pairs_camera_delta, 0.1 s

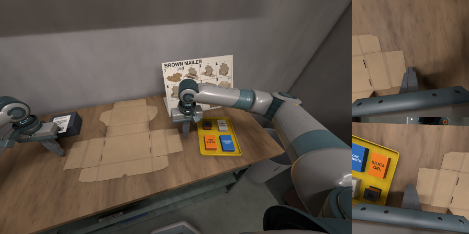R 46 85 695, 0 69 72, -98 13 -12, 0. L -519 156 625, 0 69 72, -98 12 -12, 0. Base. Head -14 46. Camera 1460, 0 -69 -72

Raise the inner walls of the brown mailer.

R: position x=-3 y=+8 z=+8 rotation rx=-0.1 ry=+0.0 rz=+0.0 | L: position x=-1 y=+7 z=+8 | base forward=+0 left=+0 turn_left=+0.0 | head pan=-0.1 tilt=-0.1
